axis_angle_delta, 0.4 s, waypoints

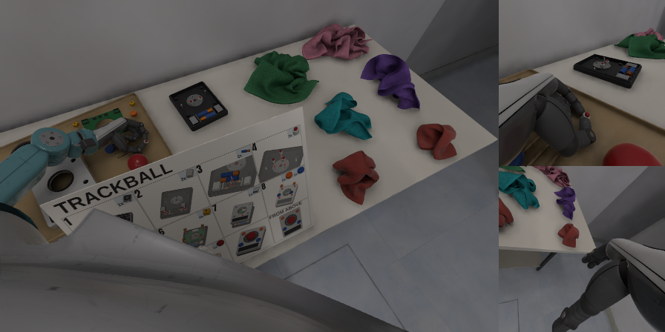R 392 -410 189, 0 0 -100, 100 0 0, 96, tips 15 -12 123, 21 106 124, 4 106 125. L 399 443 5, 24 -63 -74, -95 -32 -4, 2, tips 18 -33 106, 19 -56 108, 7 -43 65. Base. Head 20 60. Camera 123 23 569, 47 17 -87, 34 -94 0

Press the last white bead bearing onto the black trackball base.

right position: 0.0 0.0 0.0
left position: 0.0 0.0 0.0; gripper: 1.2; thumb: 0.0 0.5 0.0; index: -0.1 -0.9 0.0; middle: 0.0 0.0 0.6
base: 0.0 0.0 0.0
head: -0.1 0.1
